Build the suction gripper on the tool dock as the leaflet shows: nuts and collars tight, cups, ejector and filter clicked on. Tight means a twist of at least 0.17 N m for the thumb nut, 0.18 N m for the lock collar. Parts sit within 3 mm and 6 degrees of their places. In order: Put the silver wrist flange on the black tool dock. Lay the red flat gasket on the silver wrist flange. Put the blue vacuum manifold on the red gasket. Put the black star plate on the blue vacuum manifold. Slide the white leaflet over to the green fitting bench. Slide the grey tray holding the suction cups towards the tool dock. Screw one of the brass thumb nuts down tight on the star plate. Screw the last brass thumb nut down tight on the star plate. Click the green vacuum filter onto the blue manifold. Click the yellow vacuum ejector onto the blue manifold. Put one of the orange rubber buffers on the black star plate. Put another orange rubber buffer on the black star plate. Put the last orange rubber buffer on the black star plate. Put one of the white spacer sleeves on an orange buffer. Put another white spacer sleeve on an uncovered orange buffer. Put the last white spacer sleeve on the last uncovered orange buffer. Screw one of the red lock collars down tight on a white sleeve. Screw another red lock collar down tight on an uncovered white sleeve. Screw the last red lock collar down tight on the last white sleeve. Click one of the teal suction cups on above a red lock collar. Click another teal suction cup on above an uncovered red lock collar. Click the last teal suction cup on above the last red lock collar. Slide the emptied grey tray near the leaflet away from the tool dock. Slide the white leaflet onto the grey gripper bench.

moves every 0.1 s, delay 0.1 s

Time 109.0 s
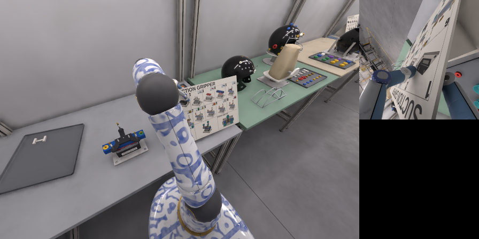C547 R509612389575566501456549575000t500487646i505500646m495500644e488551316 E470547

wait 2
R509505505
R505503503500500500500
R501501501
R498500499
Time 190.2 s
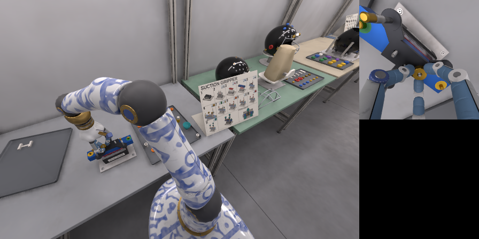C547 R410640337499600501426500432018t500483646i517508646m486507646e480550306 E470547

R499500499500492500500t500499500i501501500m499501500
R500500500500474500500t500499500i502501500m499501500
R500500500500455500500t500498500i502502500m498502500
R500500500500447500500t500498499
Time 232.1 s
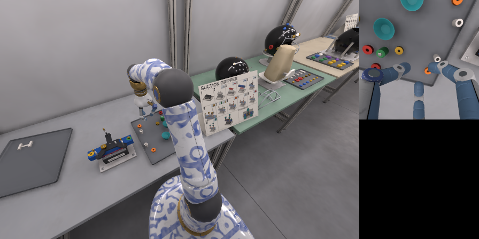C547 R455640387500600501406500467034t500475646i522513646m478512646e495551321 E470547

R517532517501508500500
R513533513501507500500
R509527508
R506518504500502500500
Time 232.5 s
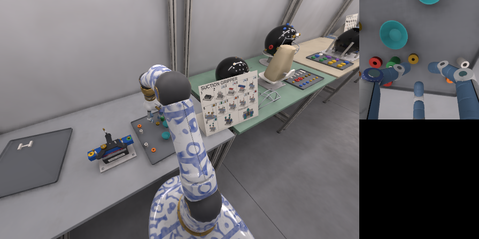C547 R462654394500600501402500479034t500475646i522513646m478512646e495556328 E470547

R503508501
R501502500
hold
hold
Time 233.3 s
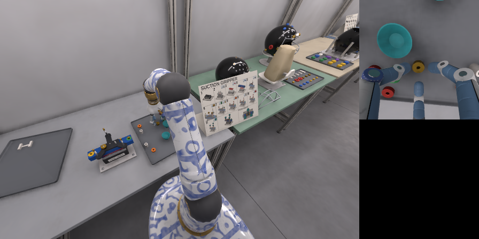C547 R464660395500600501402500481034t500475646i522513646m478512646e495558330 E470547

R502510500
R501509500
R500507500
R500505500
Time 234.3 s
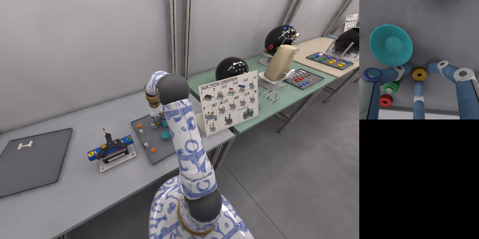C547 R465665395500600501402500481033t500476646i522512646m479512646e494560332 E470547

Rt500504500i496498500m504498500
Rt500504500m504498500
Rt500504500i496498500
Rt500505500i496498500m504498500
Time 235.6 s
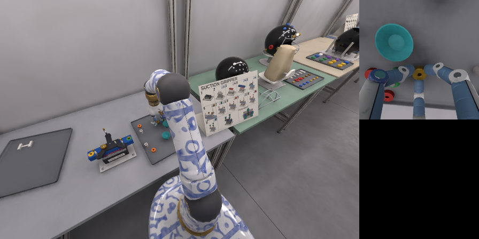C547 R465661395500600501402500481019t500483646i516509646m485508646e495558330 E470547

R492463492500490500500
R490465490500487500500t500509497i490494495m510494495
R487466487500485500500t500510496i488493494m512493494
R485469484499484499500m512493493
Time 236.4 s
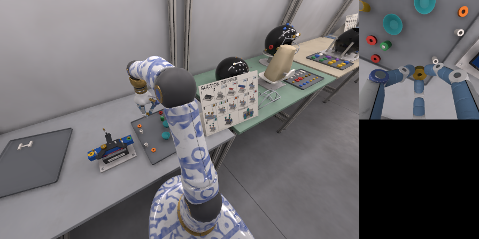C547 R454633384500600502416501446018t500483646i515509646m485508646e497549317 E470547

R475485477499485500500m512493494
R477487475500484500500
R478491474500484500500
R478495473499484500500
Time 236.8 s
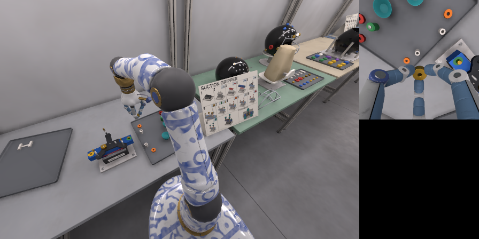C547 R443626374500600502431501428018t500483646i515509646m485508646e496547313 E470547

R479498472499484500500
R480499470500483501500
R480498469500483501500
R479498469499484500500
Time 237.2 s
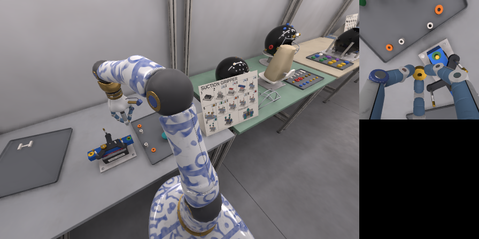C547 R434625361499600501451501413018t500483646i515509646m485508646e494545308 E470547

R478498469499484500500
R478501471500484500500
R484513478500487500500
R489524486499491500500
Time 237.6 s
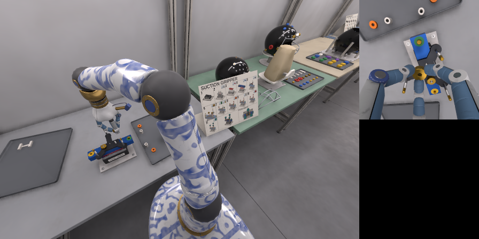C547 R424624348499600501474501403018t500483646i515509646m485508646e492545306 E470547

R495523493
R499517496500499501500
R501509499
hold
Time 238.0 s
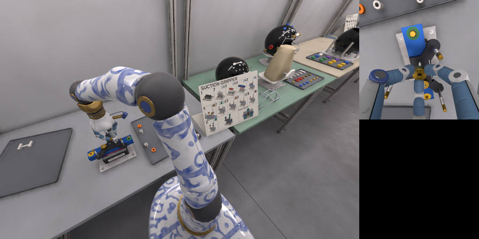C547 R421633344499600500482500402018t500483646i515509646m485508646e490546307 E470547

R500500500
hold
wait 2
R500501500
R500503499i489491494m512494494
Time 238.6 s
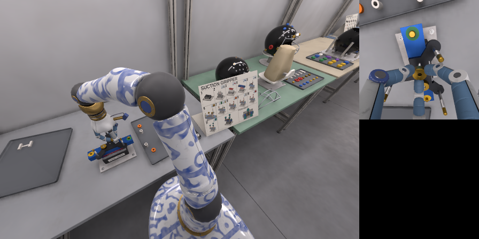C547 R421634344498600500482500402018t500483646i515509646m485508646e490546307 E470547

R500505499
R501505500
R500504501t500508496i490493494m509494495
R500503501t500506497i492494495m507495496
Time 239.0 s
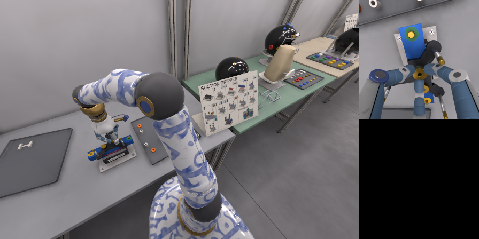C547 R421636343498600500482500402018t500483646i516508646m486509646e490546307 E470547

R500504500
R500504500t500507497i492495496
R500503500
R500503500
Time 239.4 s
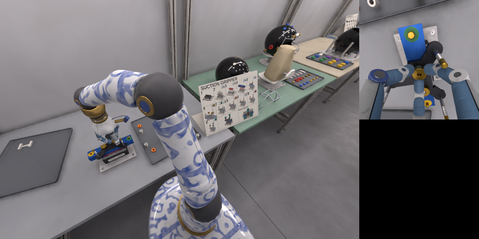C547 R421638344498600500482500402019t500483646i516508646m485508646e489547308 E470547

R500503500
R500503500
R501502500
hold
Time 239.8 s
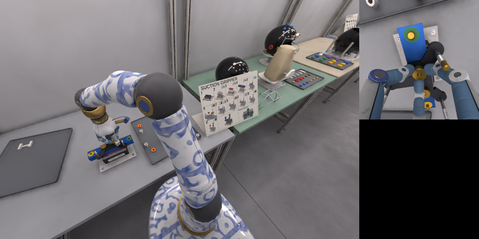C547 R421639344498600500482500402019t500483646i516508646m485508646e489547308 E470547

Rt500509497i491494496m508495496
Rt500510496i489493495m510494495
R500501500500502500500t500511495i488492494m511493494
R500501499500511500500
R500501499500522500500
R500501499500535500500t500510495i488493494
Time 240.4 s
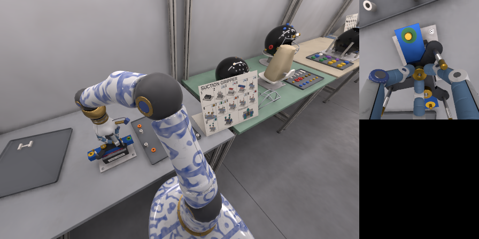C547 R421639344498600501471500404018t500483646i516508646m486508646e489547307 E470547

R500501499499546500500
R500501499499550500500
R500501500500550499500
R500501499500543500500
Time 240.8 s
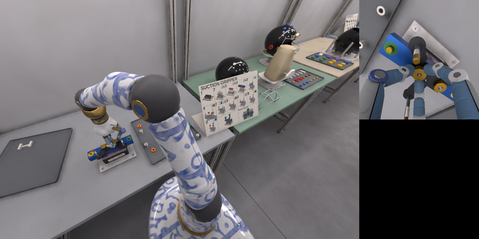C547 R422639343499600501418500443018t500483646i515508646m486508646e487546305 E470547

R499501499500533500500
R499501499499519500500
hold
hold
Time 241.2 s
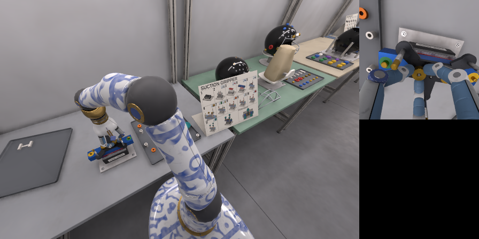C547 R422639343500600501402500480018t500483646i515508646m485508646e486546304 E470547

R500501500500504500500t500508497i491496496m508494496
R500502500500507500500t500503499i497499499m503498499
R500502500500503500500t500499500i501500500m499500500
R500502500500493500500t500499500i501500500m499501500
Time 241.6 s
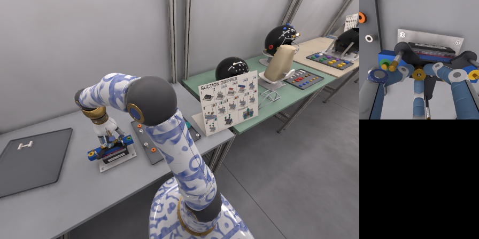C547 R422640343500600501401500486019t500482646i516508646m485508646e486546304 E470547

R500502500500473500500t500498500i502501500m498501500
R500501500500455500500t500498500
R500500500500448500500
R500499500500446500500
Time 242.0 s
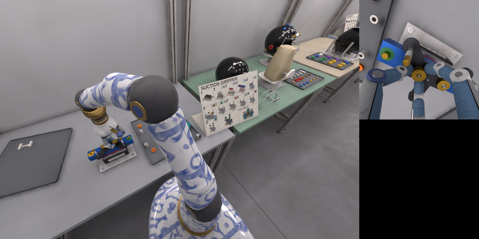C547 R422640343500600501419500442024t500479646i518509646m483509646e487547305 E470547

R500499500500445500500i501501500m499501500
R501499500500448500500t500503500i499500501m501500501
R501500500500468500500t500505500i497499501m503499501
R501500500500489500500
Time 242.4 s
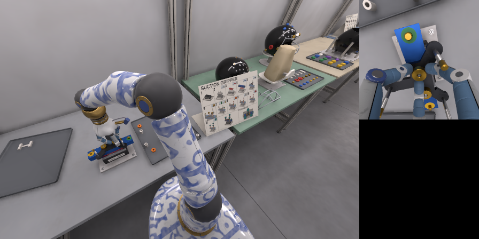C547 R421640344499600500482500402024t500480646i518510646m483510646e489547308 E470547

R500500499500499500500i495498500m505497500
R500500500500507500500i498499499m502499499
R500500500500526500500t500507497i492496496m508495496
R500500500500544500500t500510495i488494493m512493493
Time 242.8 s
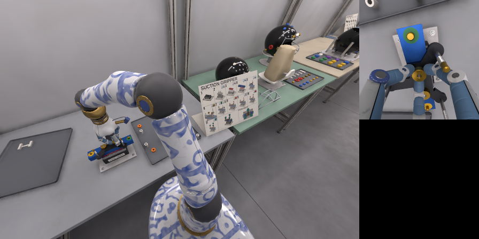C547 R421640344499600501477500403018t500483647i515508647m486509647e489547308 E470547

R500499500500553500500t500511495i486492493m514492492
R500499500500555500500
R500499500500555500500i487494494m512491493
R500499500500551500500t500507497i490496495m509493495
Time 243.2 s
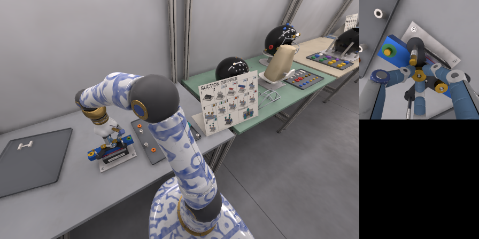C547 R422640343500600501415500448014t500485646i513506646m488509646e487547306 E470547

R500499500500533500500t500502499i497499499m503497499
R500499500500514500500t500499500i501500500m499500500
R500499500500501500500t500499500i501501500m499501500
R500500500500492500500t500498499i501501499m499501499
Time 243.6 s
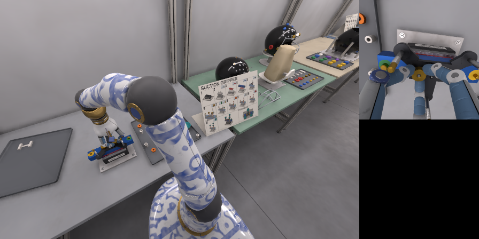C547 R422640343500600501401500486017t500484646i515507646m486509647e486546304 E470547

R500500500500473500500t500498499i502501499m498501499
R500500500500455500500t500496500i504502500m497502500e502501502
R501500500500447500500i503502500
R501500500500445500500t500498500i502501500m498501500
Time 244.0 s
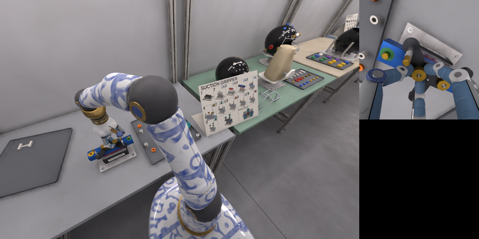C547 R421640343500600501419500442023t500480646i517509646m484510646e486546305 E470547

R500500500500446500500t500499500i501501500m498501500
R500500500500449500500t500502501i499500501m501498501
R500500500500468500500t500503501i497499501m502497501
R501500500500488500500t500504500m503497500
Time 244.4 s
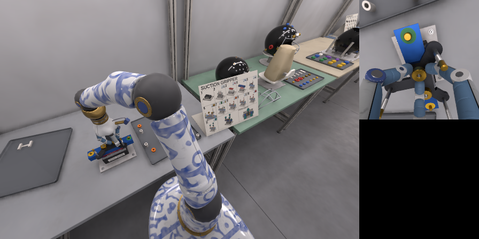C547 R421640344499600500481500402025t500480647i518510646m483511647e488547307 E470547

R500500500500499500500t500505500i495498500m505497500
R500500500500507500500t500506500i495498500m505497500
R500500500500526500500t500499500i497499500m500500499
R500500500500544500500t500503498i495497497m505497497
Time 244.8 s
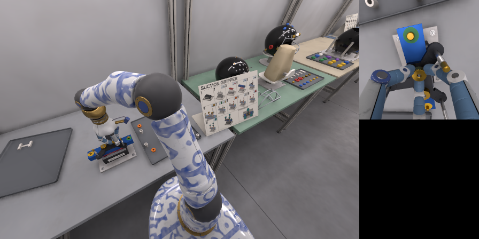C547 R421640343499600500477500403016t500485647i514508647m486508647e488547308 E470547

R500500500500553500500t500509496i489494494m511493494
R500500500500554500500t500513494i485491491m515491492
R500500500500555500500t500512495i486493493
R500500500500552500500t500508497i489495495m510492495
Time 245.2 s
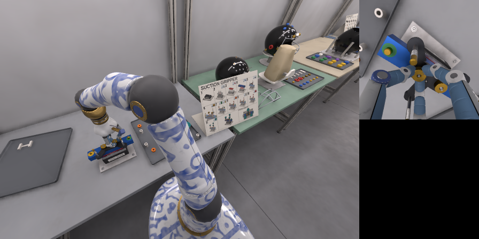C547 R422640343500600501415500447012t500486646i512506646m489508646e487547305 E470547

R500499500500534500500t500503499i496499499m503497499
R500500500500513500500t500499500i501501500m499500500
R500500500500501500500t500498500m498500500
R500500500500492500500t500498499i502501499m498501499
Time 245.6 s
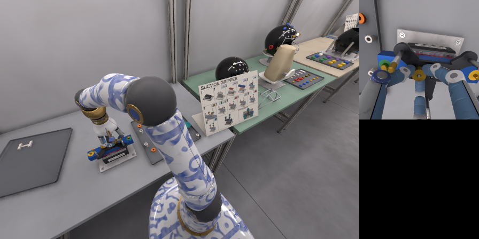C547 R422640343500600501401500486014t500484647i514507647m488509647e486546303 E470547

R500500500500473500500t500498499i502502499m498501499
R501500500500455500500t500495500i505503500m495502500
R501499500500447500500t500494500i505503500
R500499500500446500500t500496501i503503501m496501501
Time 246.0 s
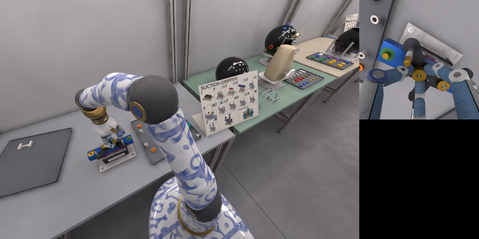C547 R422640343499600501419500442022t500480646i517509646m484510646e487546304 E470547

R500500500500445500500m497501500
R500500501500449500500t500503500i498500500m502498500
R500500500500468500500t500506500i496498500m504497500
R500500500500488500500m504498500
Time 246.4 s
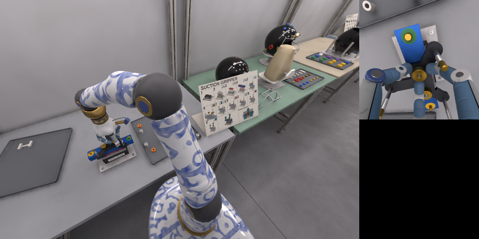C547 R421640344499600500481500402026t500479647i518511646m482510646e488547308 E470547

R500500500500499500500t500505500i496498500m504498500
R500499500500507500500t500501499i499499499m501499499
R500500499500526500500t500505498i494496497m507496497
R500500499500544500500t500509495i489494494m511493493
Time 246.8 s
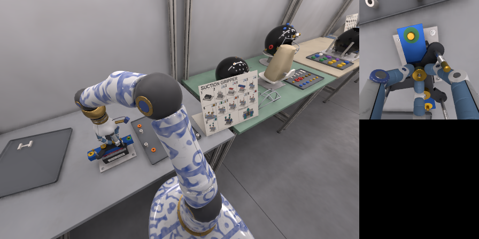C547 R421640343499600500477500403021t500482647i516509647m484510647e489547308 E470547

R500499500500552500500t500512495i486493493m514491493
R500499500500555500500m513491493
R500499500500555500500i486495493
R500500500500551500500
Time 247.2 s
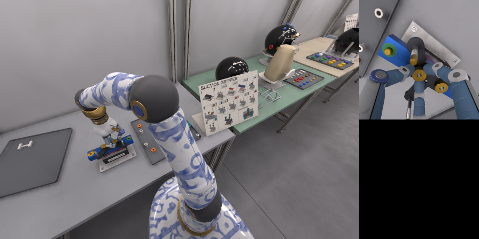C547 R422640343500600501415500448018t500483646i516508646m485509646e487547305 E470547

R500500500500532500500
R500499500500511500500
hold
hold
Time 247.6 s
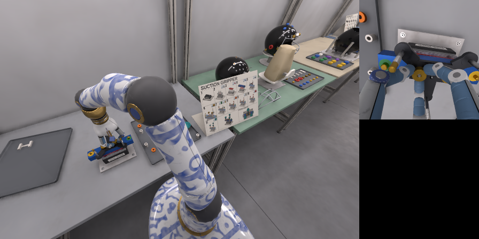C547 R422640343500600501401500484018t500483647i515508646m485509646e486546303 E470547

R500500500500501500500t500508496i489496495m510493495
R500499500500502500500t500503499i496499499m503498499
R500499500500500500500t500499500i501500500m499500500
R500500500500493500500t500499500i501501500m499501500
R500500500500474500500t500498500i501501500m499501500
